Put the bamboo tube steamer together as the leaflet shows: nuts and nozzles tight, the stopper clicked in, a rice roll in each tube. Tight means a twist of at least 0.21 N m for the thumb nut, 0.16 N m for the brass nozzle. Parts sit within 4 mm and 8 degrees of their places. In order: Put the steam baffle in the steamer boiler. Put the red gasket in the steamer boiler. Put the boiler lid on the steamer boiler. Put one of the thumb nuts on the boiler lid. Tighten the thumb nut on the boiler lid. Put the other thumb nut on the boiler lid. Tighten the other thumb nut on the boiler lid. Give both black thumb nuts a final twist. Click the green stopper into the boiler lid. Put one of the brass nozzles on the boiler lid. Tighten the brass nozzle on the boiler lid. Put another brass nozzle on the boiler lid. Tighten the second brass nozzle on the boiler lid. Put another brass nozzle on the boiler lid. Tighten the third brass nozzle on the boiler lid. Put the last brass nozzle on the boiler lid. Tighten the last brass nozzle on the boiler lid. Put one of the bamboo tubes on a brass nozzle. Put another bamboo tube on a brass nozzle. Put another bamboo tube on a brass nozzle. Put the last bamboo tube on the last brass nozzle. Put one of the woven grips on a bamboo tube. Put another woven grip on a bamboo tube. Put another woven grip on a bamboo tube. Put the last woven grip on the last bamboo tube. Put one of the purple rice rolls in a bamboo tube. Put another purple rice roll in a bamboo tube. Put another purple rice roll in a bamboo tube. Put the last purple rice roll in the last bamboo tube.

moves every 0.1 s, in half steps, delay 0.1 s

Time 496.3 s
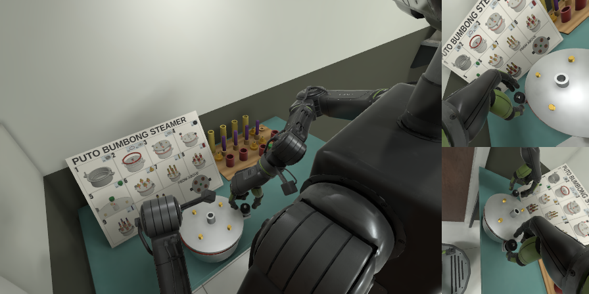C538 R509636350500600499400500499023t515520625i515574625m507544574r490541566l479539559e571591419 L459636335500600500546500411041t515481624i524425626m507425625r490460566l479461560e488632256

R502504502
hold
hold
hold
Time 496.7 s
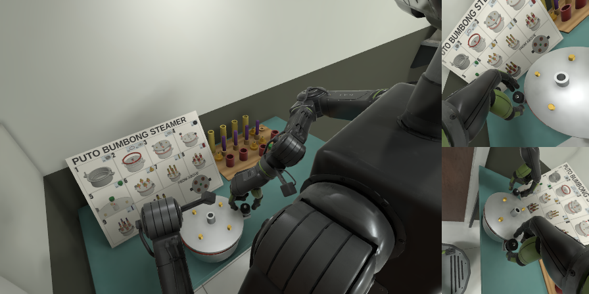C538 R509637351500600499400500499023t515520625i515574625m507544574r490541566l479539559e571591419 L459637335500600500546500411040t515481624i524426625m507425625r490460566l479461560e489632256

R504498498500488500500i500499500 L504500500
R506498498500476500500e511480514 L504500498i500499500
R506498500500472500500 L504500498t501495500i499501501m499502500r500500499l500500499
R506498500500472502500 Lt500498500r500501500
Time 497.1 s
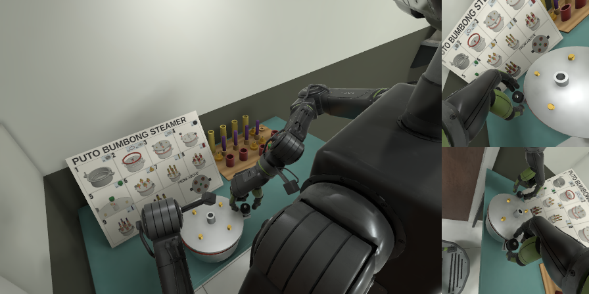C538 R510637351500600499401500488023t515520625i515573625m507544574r490541566l479539559e572589420 L459637335500600500546500411041t515481624i524426625m507425625r490460566l479461560e489633255

R504498500498472502500 L504500500t501495500i500502500m500502500r500500499
R504498500498474500500 L504500498t500501500m501500500r500500501
R504498500500484500500
Ll500500501
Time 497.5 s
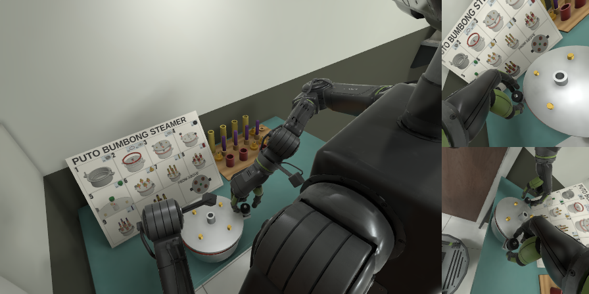C538 R510637351500600499405500469023t515520625i515573625m507544574r490541566l479539559e575586423 L459638334500600500546500411035t515478624i524428625m507427625r490460566l479461559e490633255

Lm499500500
R502498500
Rt500507500i500494500l499500500 Lt500495500i500505500m500506500
Rt500503500i500497500 Lt500489500i500511500m500512500
Rt501509498i501493498m500500499r500500499l500500499 Lt500492500i500508500m500508500r500500499
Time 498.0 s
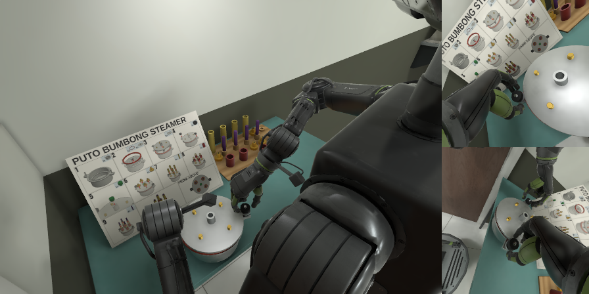C538 R510637350500600499405500468019t515523625i515570626m507544574r490541566l479539559e575585423 L459638334500600500546500411032t515477624i524430625m506430625r490460567l479461560e490633255

Rt500506500i500499500m499500500r500499500l501500500 Lt500498500i499500500m500500499l500500499
Rt500504500i500501500 Lt501494498i499501499m500502498r500500497l500500498
Rt500502500i500497500 Lt502487496i499504498m500505497r500500497l500500497
Rt501508497i501489497m500500497r500501498l500500498 Lt501488496i499506498r500500497l501500497
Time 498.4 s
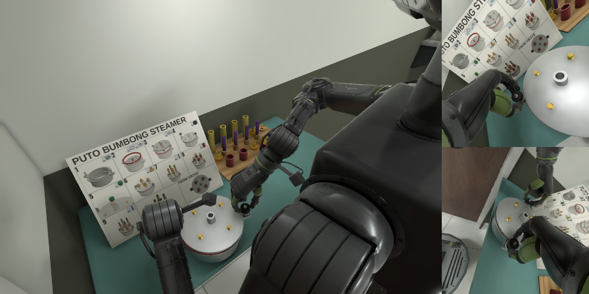C538 R510637351500600499405500468014t515528625i515570625m506544574r490540566l479539559e576585423 L459638334500600500546500411024t515471624i523433625m506432625r490460565l479461559e490633255

Rt501514495i502483495r500500497 Lt501487496i499509498m499510497r500500497
Rm500500497l501500497 Lr500500497l501500497
Rt501515496i502484496m500500497r500500497 Lt500493498i499506499m500507498r500500497
Rm500500497r500500497l501501498 Lr500500497l500500498
Rm500500497l500500498 Lt500492498m500506498r500499497l500500498
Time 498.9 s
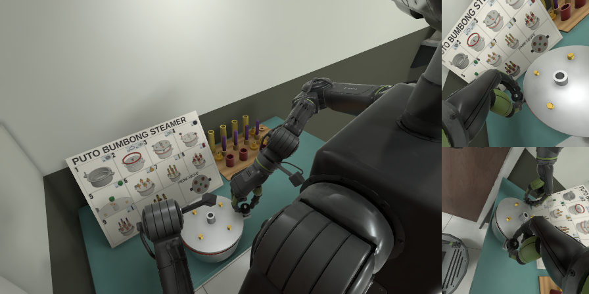C538 R510637350500600499405500468012t515529624i516567625m506544571r490540563l479539556e575585423 L459638334500600500546500411022t515471623i524434625m506433625r490460560l480461555e490633255

Rt501510498i501489498m500500497r500500497l500500498 Lt500490498
Rt500505499i500494499m500500497l500500498 Lt500488497i499507498m500507498r499499498l500499498
Rm500500497r500501497l500501498 Lt500486496i499508498m500508497
Rm500500497l500501498 Lr499499498
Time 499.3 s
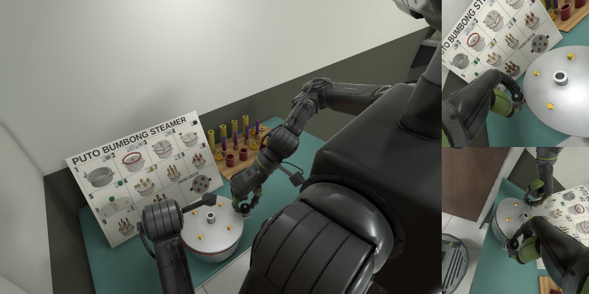C538 R510637350500600499405500468013t515528624i515568625m506544567r490540560l479540554e575585423 L459638334500600500546500411023t515471624i523434625m506433625r490459558l479461553e490633255

Ri501493498m500501498 Ll500499499
Lt501484495i499509497m500510496r500498499
Rt500507498i501492498r500501499l500501499 Lt501479493i499511497m499512496l500499500
Rm500500499 Ll500499500
Rr500501499 L504498500500504500500i498511497
Ri501491498r500501499 L504496500500508500500t501479493
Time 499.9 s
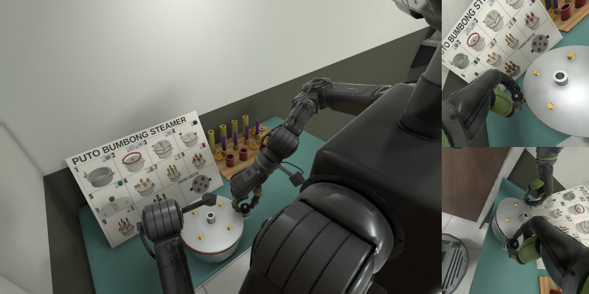C538 R510637350500600499405500468013t515528624i515568625m506545563r490541557l478541551e575585423 L459638334500600500546500411021t515470623i524434625m506433625r490457556l478459551e490633255

Rt500508498 L502496498500508500500
Rt501509498i501492498r499502499 L502496498500510500500
L504496500500510500500
Rt501507499i501494499 L504496500500510502500
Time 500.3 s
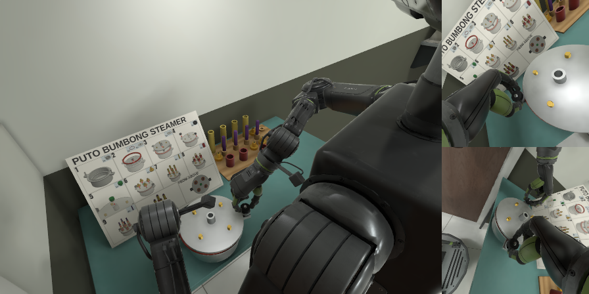C538 R510637350500600499405500468012t515528624i515566625m506545563r490542556l478542551e576585423 L459638334500600500541500409021t516470624i523434625m505433625r490457556l478458551e489632254

L504496500500510502500
Rt500507499 L502498500500510500500
Rm500500501r500500501 L502498500500510500500
L502496500500510500500
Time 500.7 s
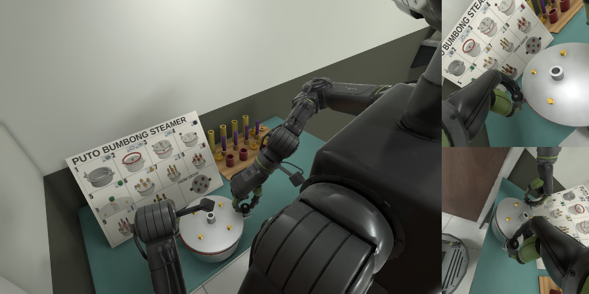C538 R510637350500600499405500468012t515528624i516567625m506544563r490543556l478542551e576585423 L459638334500600500534500406021t516470624i523434625m505433625r490457556l478458551e488631253

L502498500500510500500t499479492i499512496
L502498500500508500500
L504496500500508500500
L504496500500510500500
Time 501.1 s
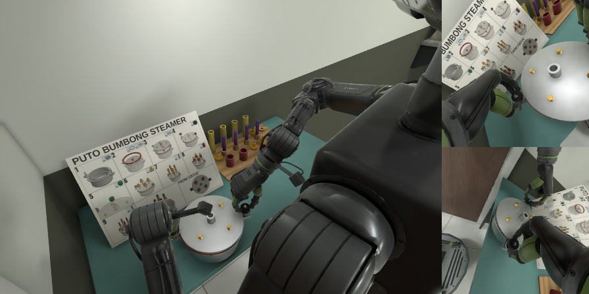C538 R510637350500600499405500468012t515528624i516567625m506544564r490543557l478542551e576585423 L459638334500600500528500404021t515470624i524434625m505433625r490457556l478458551e486630252

L502496500500510500500
L502496500500510500500
L502496500500510500500
L502496500500510500500
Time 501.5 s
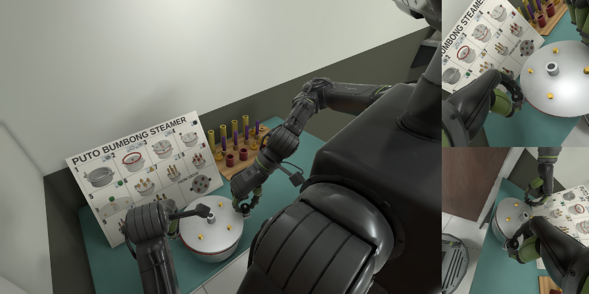C538 R510637350500600499405500468012t515528624i516567625m506544564r490543557l478542551e576585423 L459638334500600500521500402021t515470623i524435625m505433625r490457556l478458551e485629252

L504496500500510500500
L504496498500510500500
L504496498500510500500
L504496500500510500500
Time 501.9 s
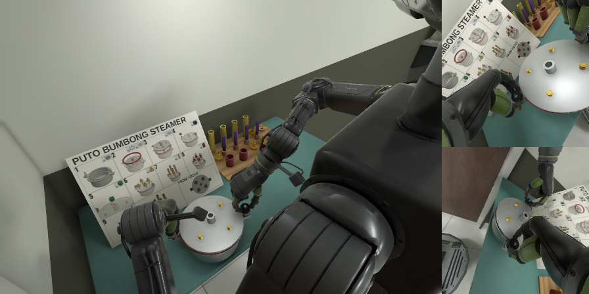C538 R510637350500600499405500468012t515528624i516566625m506544564r490543557l478542551e576585423 L459638334500600500514500401021t515470623i524435625m505433625r490457556l478458551e484628251

L504496500500510500500
L504496500500510500500
L502496500500510500500
L502496500500510500500
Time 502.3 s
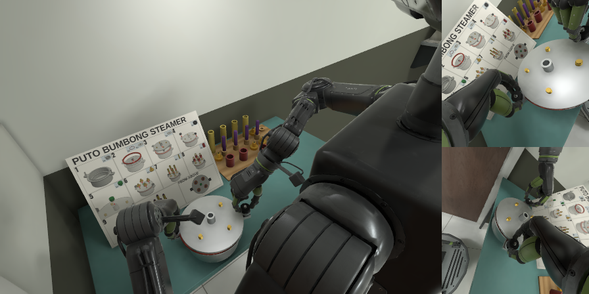C538 R510637350500600499405500468012t515528624i516566625m506544564r490543557l478542551e576585423 L459638334500600500507500400021t515470623i524435625m505433625r490457556l478458551e482627251

L502496500500510500500t499479493m501511496
L502496500500510500500
L502496500500510502500
L504496500500510502500
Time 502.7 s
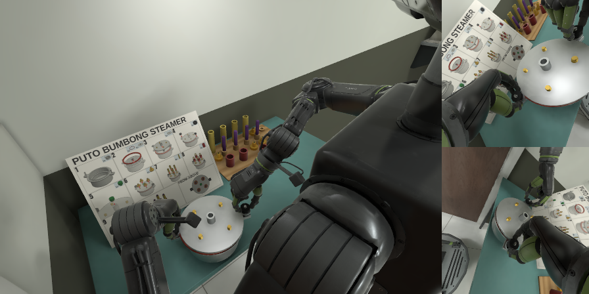C538 R510637350500600499405500468012t515528624i516566625m506544564r490543557l478542551e576585423 L459638334500600500500500400021t515470624i524435625m506433625r490457556l478458551e481626251

L504496500500510500500
L504496500500510500500
L504496500500510500500
L504496500500510500500
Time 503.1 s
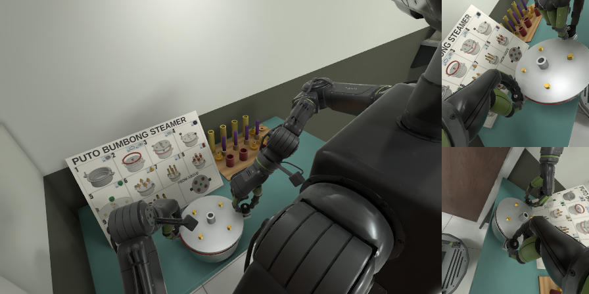C538 R510637350500600499405500468012t515528624i516566625m506544564r490543557l478542551e576585423 L459638334500600500493500400022t515471624i524435625m506433625r490457556l478458551e480626251

L504496500500510500500
L504496500500510500500
L504496500500510500500
L504496500500510500500
